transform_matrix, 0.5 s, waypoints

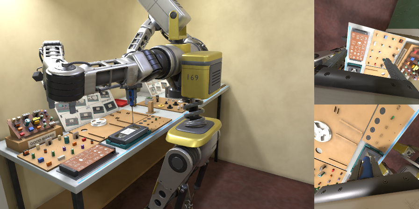R 316 -21 964, 0 0 -100, -75 -66 0, 25. L 324 375 1042, 0 0 -100, 100 0 0, 110. Base. Camera -421 881 1304, 52 -80 -30, -84 -54 -2
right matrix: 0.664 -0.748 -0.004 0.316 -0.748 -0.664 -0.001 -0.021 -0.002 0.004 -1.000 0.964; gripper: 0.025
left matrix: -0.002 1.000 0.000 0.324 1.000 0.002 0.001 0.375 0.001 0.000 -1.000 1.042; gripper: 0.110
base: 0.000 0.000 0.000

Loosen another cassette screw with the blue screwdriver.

right matrix: 0.994 -0.113 -0.003 0.315 -0.113 -0.994 -0.005 -0.022 -0.002 0.005 -1.000 0.957; gripper: 0.000
